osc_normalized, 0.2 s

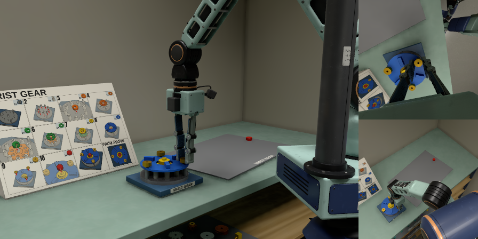R 285 355 92, -1 0 -100, -84 -54 0, 25. Base. Camera -691 492 386, 97 -12 -19, -12 -99 0

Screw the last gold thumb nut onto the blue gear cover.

[-0.004, -0.001, -0.001, 0.009, 0.002, -0.482, 0.70, 0.000, 0.000, 0.000]
